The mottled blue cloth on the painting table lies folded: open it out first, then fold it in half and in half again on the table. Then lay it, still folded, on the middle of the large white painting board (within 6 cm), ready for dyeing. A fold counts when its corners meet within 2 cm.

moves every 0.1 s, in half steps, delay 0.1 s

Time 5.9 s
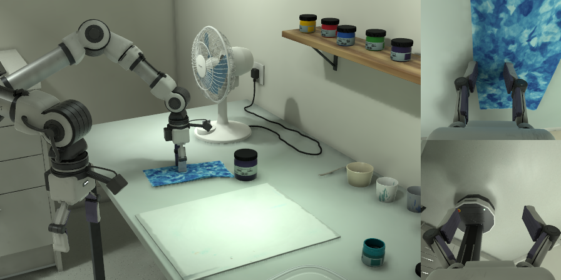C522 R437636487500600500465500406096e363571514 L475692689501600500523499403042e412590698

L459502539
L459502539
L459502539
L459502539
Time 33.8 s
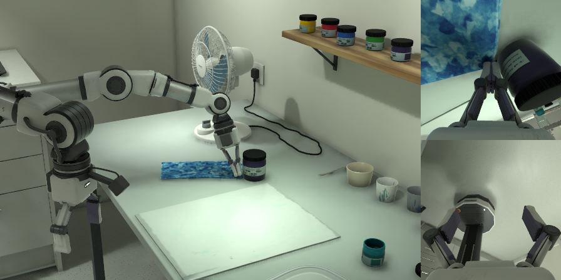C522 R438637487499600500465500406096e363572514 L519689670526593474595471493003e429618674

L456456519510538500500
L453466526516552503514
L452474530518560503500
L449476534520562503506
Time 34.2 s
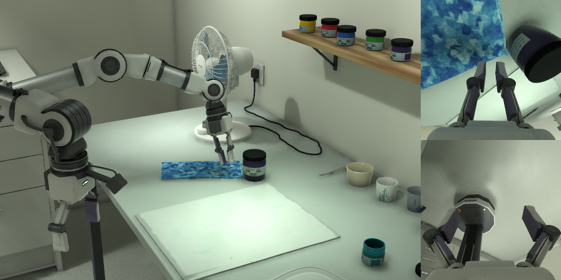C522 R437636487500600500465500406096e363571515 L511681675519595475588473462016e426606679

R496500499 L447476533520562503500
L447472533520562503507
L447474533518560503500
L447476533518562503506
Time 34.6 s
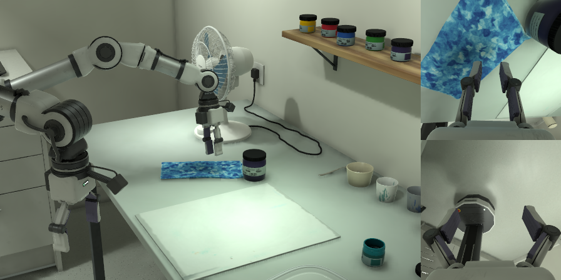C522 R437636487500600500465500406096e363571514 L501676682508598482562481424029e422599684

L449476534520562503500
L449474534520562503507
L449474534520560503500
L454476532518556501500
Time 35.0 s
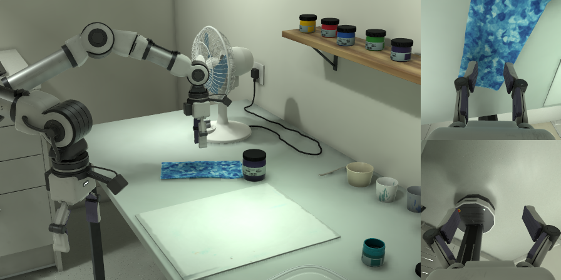C522 R437636487500600500465500406096e363571514 L490672689501600493522493403042e416590689

L470484521512536502500
hold
hold
hold
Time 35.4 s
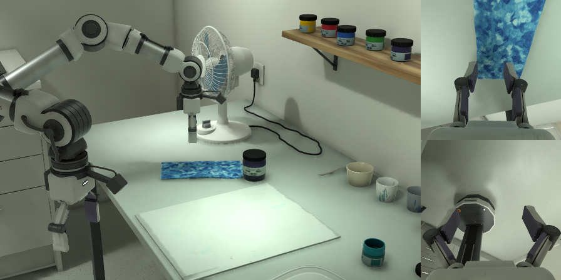C522 R437636487500600500465500406096e363571514 L486669693500600500501500400042e412586693

hold
hold
L510530502
L524564504500500498500
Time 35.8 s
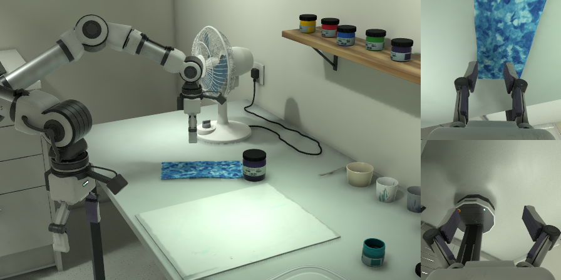C522 R437636487500600500465500406096e363571514 L486669693499600500501500400043e412586693

L524576504
L516566503
L506556501
L498548500
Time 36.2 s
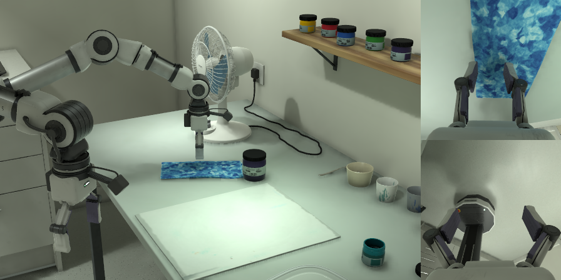C522 R437637487500600500465500406096e363571514 L491685694499600500501500400043e419596689

L496528499
hold
hold
hold
hold
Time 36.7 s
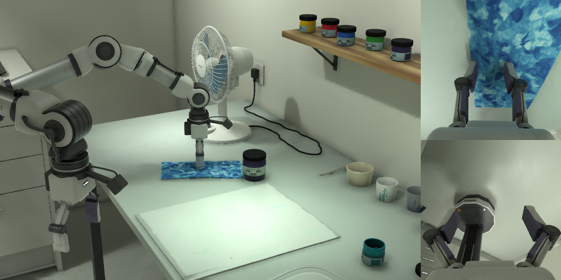C522 R437636487500600500465500406096e363571514 L491690694500600500501500400043e420599688

L496500499
L498502500
L498504500
L496502497
L496502497
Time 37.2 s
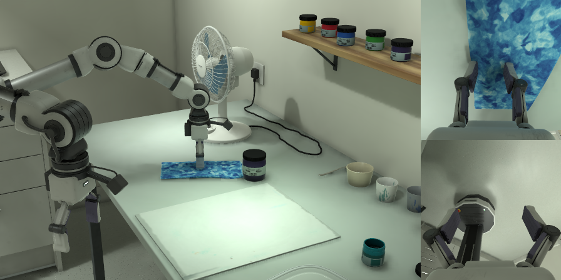C522 R437636487500600500465500406096e363571514 L491692694500600500501500400042e421600688

L496502499
L496502499
L489502502
L476502508
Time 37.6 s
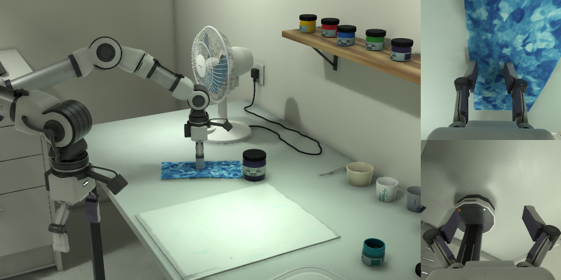C522 R437636487500600500465500406096e363571514 L491692694500600500501500400043e421600688

L467502513
L463502512
L470502509
L483502505
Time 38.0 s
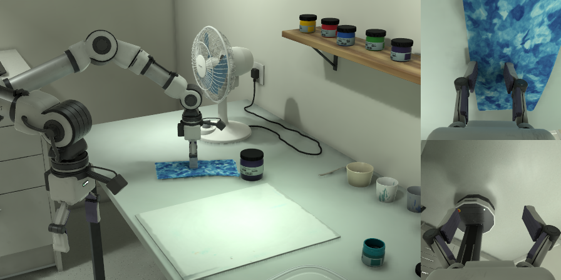C522 R437636487500600500465500406096e363571514 L485692696501600500501500400043e417597694

hold
hold
hold
hold
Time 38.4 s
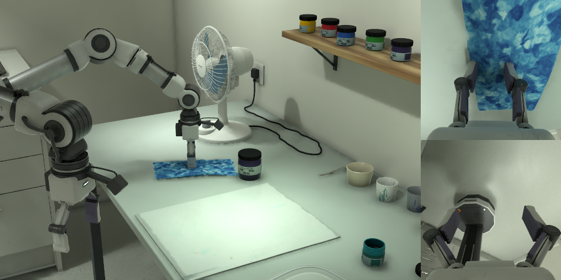C522 R437636487500600500465500406096e363572514 L484692696500600500501500400043e416596695

L498496500502502500509
L507468493
L519436485500500498515
L533422473500498490500
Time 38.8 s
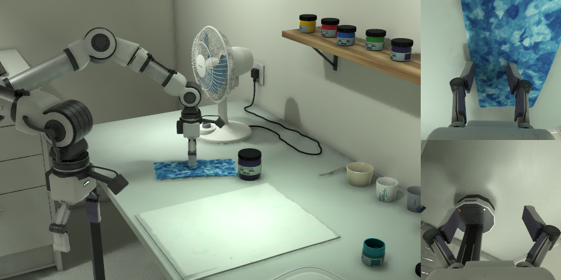C522 R437636488500600500465500406096e363571514 L486688695500600500500500400055e416595694

L548428460501496482514
L562442448503494474500
L572450439502494468514
L576452436500494465500
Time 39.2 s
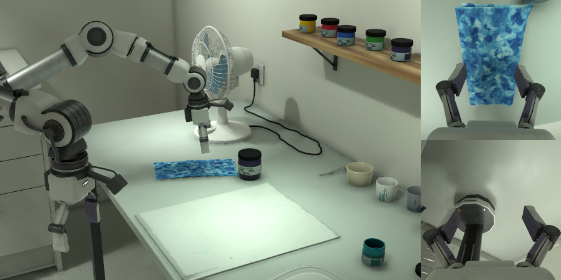C522 R437636487500600500465500406096e363571514 L497675686515599502504501400079e416589688

L576454438500496465510
L572466446501496470500
L568482457500496476500
L565502475499498484500
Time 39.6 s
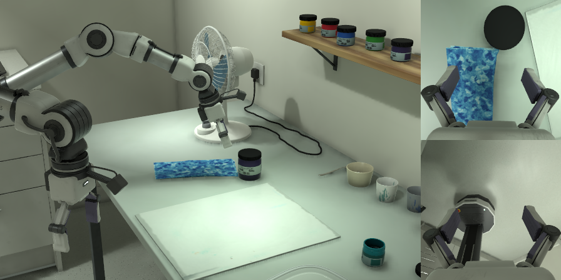C522 R437636487500600500465500406096e363571515 L514667674536593504507501400096e419588677

L557516488
L533514496
hold
L496498499
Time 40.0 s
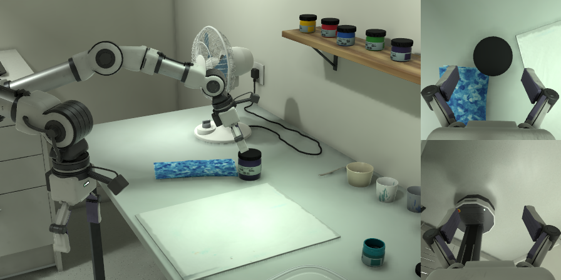C522 R437637487500600500465500406096e363571515 L524669672539592504508500400096e425598669

hold
hold
hold
L498500500
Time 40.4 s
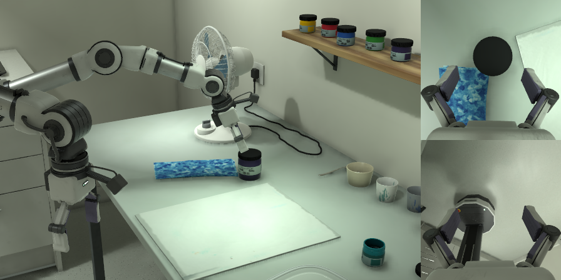C522 R437636487500600500465500406096e363571515 L524669672540592503508500400096e425598669

hold
hold
hold
L506518499
L514540500
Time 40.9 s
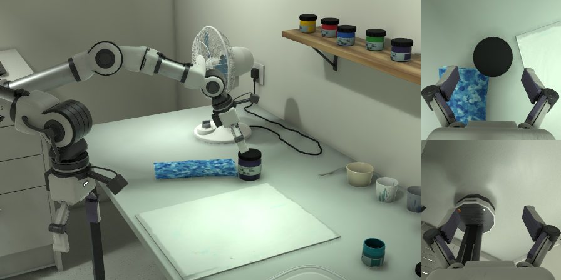C522 R437636487500600500465500406096e363571515 L524669672540592503508500400096e425599669

L518550501
L516544499500500498494
L514538498
L510530500
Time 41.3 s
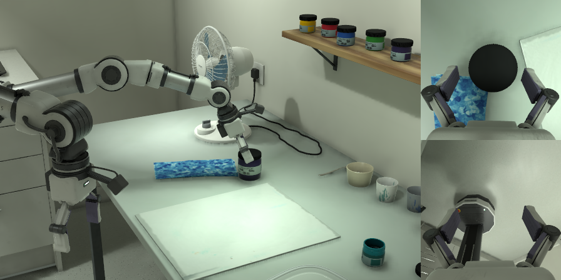C522 R437637487500600500465500406096e363571515 L528678672540592503508500400096e429610667

L504518501
hold
hold
L494496499500500500473
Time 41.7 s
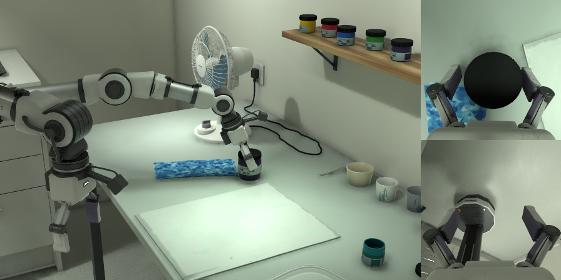C522 R437636487500600500465500406096e363571515 L530684672540591503508500400090e430619666

L494496499
hold
hold
hold
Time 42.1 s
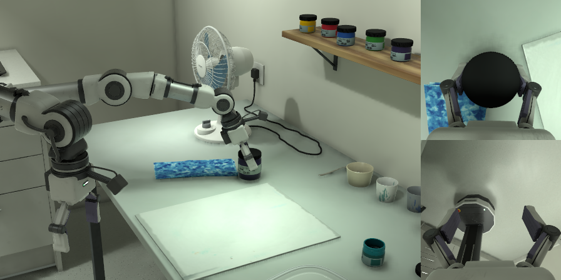C522 R437636487500600500465500406096e363571515 L530684672540592503508500400070e431619665

hold
L494498499500500498492
R498500502500498498500 L492496497
R504504513503490492500 L484484487500506500500
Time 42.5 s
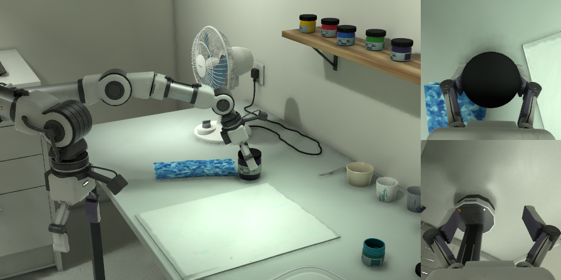C522 R437636487500600500465500406096e363571515 L530684672540591503508500400070e430619665

R512506526504482487500 L476472475500514500500
R513506533505478485500 L469464468500520498500
R511506532507478485500 L467464466500524500500
R513508533507478483500 L468470462500528500500
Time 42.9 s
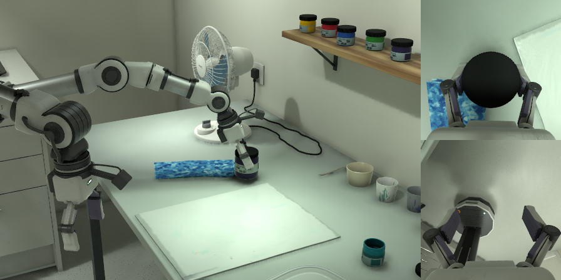C522 R440638492507600503476504403096e362569517 L527680668541591500499500400070e428607666

R515510533507476483500 L471478458500532500500
R515508533507476483500 L471482456500534500500
R515508533507478483500 L471480454498534502500
R513508533507478485500 L471480454498534502500
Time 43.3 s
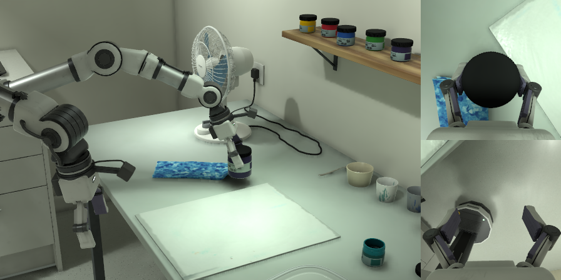C522 R443640500517598510494511401096e361567519 L521676659541591491476501403070e425597667

R513508533507478485500 L471480456500534500500
R513508533507478483500 L471482456500534500500
R513508533507476483500 L471482454500534500500
R513508533507476483500 L470486450500534500500
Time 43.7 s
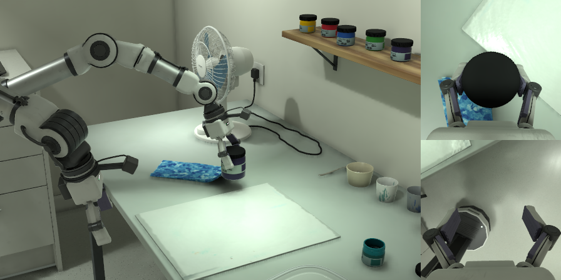C522 R447642507526595518512515402096e361566521 L516673650537591481453501412070e423592666

R513508533507476483500 L469488448500534502500
R513508533509478485500 L467492445498534502500
R515508533509478485500 L466496441498534500500
R515508533507478483500 L466498441500534500500
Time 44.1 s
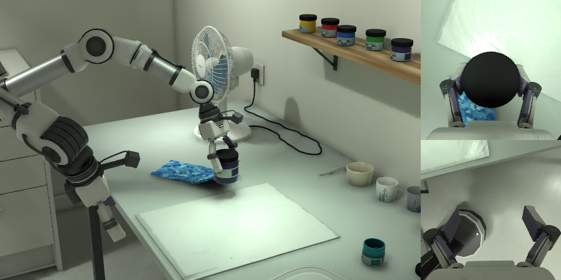C522 R450644514532591527531517406096e362567523 L510671639530591473433500426070e421588663

R513508533507476483500 L466498441500534500500
R512508535507476483500 L466498439498534500500
R512508535507478483500 L464498439498534502500
R513508533507478485500 L464498439500534502500
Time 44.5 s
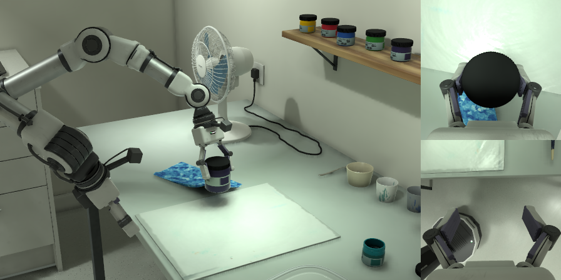C522 R454646522537585538548517414096e364569524 L503671626523591466416501445070e421586658

R511508532507476485500 L466500437500534500500
R511508532509476483500 L465504435500530500500
R513508533509478483500 L463508433498526500500
R513508533507478483500 L461510430498524500500
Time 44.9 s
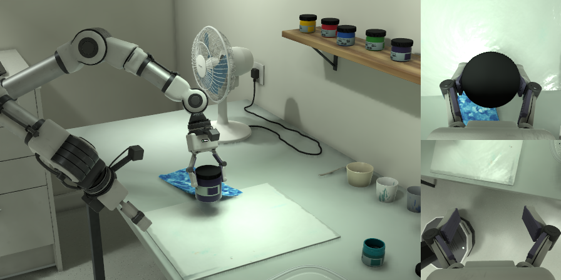C522 R457648528539580547562515423096e367572525 L497672615515591462407500464070e420585650

R512508535507478483500 L464510429500524500500
R512508535507476485500 L464510429500524500500
R513508533507476485500 L464510429498524500500
R511508532507478485500 L463512431498524502500
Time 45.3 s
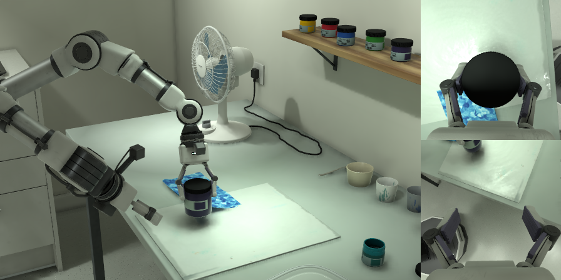C522 R461651537538571558577510437096e371577525 L489675598507591460401501484070e419586639

R512506535507478483500 L465512433500522502500
R512508535507478483500 L470510442500516500500
R511508532507478485500 L474510451498512500500
R505502519506486491500 L477512457498508500500
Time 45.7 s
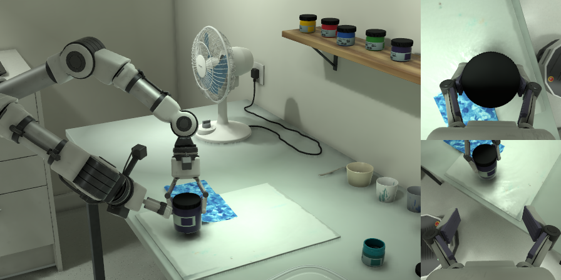C522 R463652543536565567587503450096e375584526 L483678586501591459400500498070e417588629

R499500506 L482512464500506500500
L482510466500504500500
L483508469500504500500
L487504481
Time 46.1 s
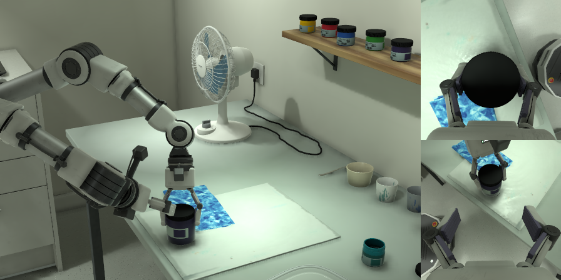C522 R465654546533561571591500457096e376587526 L479681576498591459400500504070e416591623

hold
R498498502
hold
L498498500
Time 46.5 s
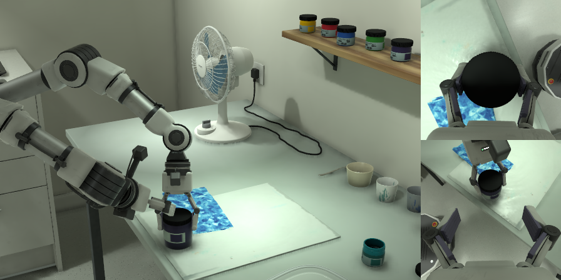C522 R465653546534561571590500457096e376587526 L477682573498591459400500505070e416591621

hold
R496498499
R494496501
hold
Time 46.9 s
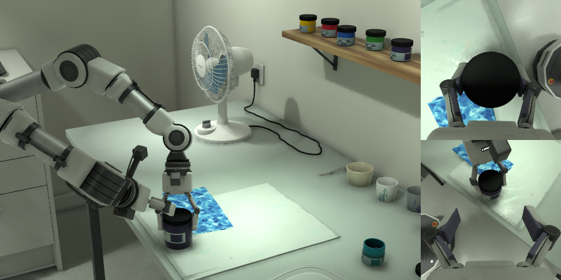C522 R465653546534561571590500457096e376587526 L478682573498591459400500505070e416591621

hold
hold
L498500500498500500520
L498496502498500500523
